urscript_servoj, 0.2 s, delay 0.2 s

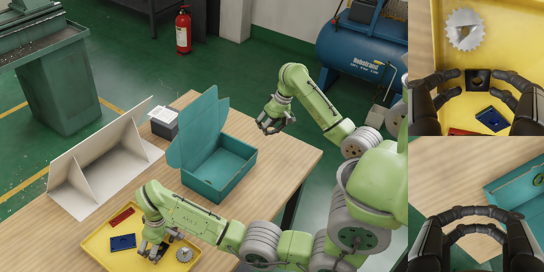R joints 9 -26 96 50 67 -143 -14, 500 -219 132, 17 14 -97, 39 90 20, 0, tips 19 -6 129, 18 4 130, -18 5 130, -18 -5 131. L joints 16 3 58 45 50 -134 -49, 539 332 7, 0 0 -100, -14 99 0, 51, tips 18 33 133, 18 -33 133, -18 -33 133, -18 33 134. Torso joints 666. Base. Camera 67 713 1018, 46 -58 -67, -78 -62 0
servoj([0.1538, -0.4625, 1.6827, 0.8689, 1.1627, -2.4981, -0.2412]) # right
rq_move(255) # right
set_thumb([0.019, -0.006, 0.129]) # right
set_index([0.018, 0.004, 0.130]) # right
set_middle([-0.018, 0.005, 0.130]) # right
set_ring([-0.018, -0.005, 0.131]) # right
servoj([0.2862, 0.0509, 1.0064, 0.7844, 0.8646, -2.3317, -0.8515]) # left
rq_move(153) # left
set_thumb([0.018, 0.033, 0.133]) # left
set_index([0.018, -0.033, 0.133]) # left
set_middle([-0.018, -0.033, 0.133]) # left
set_ring([-0.018, 0.033, 0.134]) # left
set_torso([0.666])
set_base([0.000, 0.000, 0.0000])

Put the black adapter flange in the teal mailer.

rq_move(254) # right
set_thumb([0.019, 0.008, 0.120]) # right
set_index([0.018, -0.018, 0.114]) # right
set_middle([-0.018, -0.018, 0.113]) # right
set_ring([-0.018, 0.018, 0.114]) # right
servoj([0.2851, 0.0492, 0.9992, 0.7896, 0.8565, -2.3205, -0.8577]) # left
rq_move(159) # left
set_thumb([0.018, 0.030, 0.130]) # left
set_index([0.018, -0.031, 0.130]) # left
set_middle([-0.018, -0.031, 0.130]) # left
set_ring([-0.018, 0.032, 0.131]) # left
set_base([0.000, 0.000, 0.0002])
